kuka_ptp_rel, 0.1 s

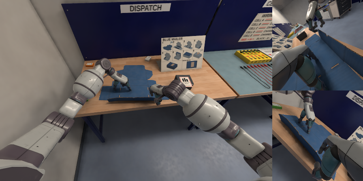R joints 33 40 -45 118 29 -69 30, 577 -101 61, 4 1 -100, 91 42 4, 21, tips 25 29 133, 25 87 135, 8 54 93. L joints 43 24 -29 76 70 -86 -68, 695 144 19, 1 -1 -100, -1 100 -1, 77, tips 22 9 153, 22 -122 155, 9 -54 93. Torso joints 568. Base. Camera 100 3 695, 65 3 -76, 5 -100 0

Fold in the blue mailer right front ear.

R: PTP_REL {A1 0.00, A2 0.07, A3 -0.02, A4 -0.12, A5 0.27, A6 0.10, A7 -0.15}
R: GRIP(21.1)
L: GRIP(62.1)
